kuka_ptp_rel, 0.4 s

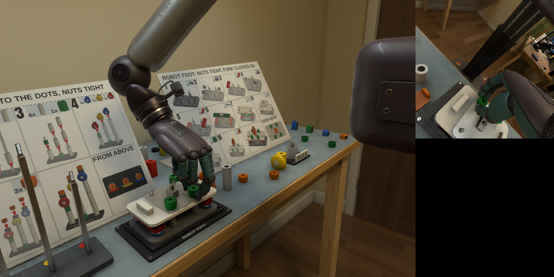R joints 9 73 39 85 144 -76 28, 430 101 77, 0 0 -100, -97 -26 0, 17, tips 18 30 124, 24 60 126, 7 64 127, -10 41 62, -21 40 56. Torso joints 866. Base. Camera 54 396 329, 71 -63 -31, -68 -73 -6

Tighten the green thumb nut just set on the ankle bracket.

PTP_REL {A1 -6.46, A2 -2.73, A3 -0.47, A4 6.59, A5 -16.72, A6 -1.96, A7 -17.80}
GRIP(29.9)
SET_thumb({thumb_x -2.0, thumb_y -4.8, thumb_z 0.3})
SET_index({index_x -0.3, index_y 9.0, index_z 0.2})
SET_middle({middle_x 0.0, middle_y 5.0, middle_z -0.9})
SET_ring({ring_x 0.1, ring_y -0.2, ring_z 1.5})
SET_little({little_x -0.6, little_y 0.0, little_z 1.0})
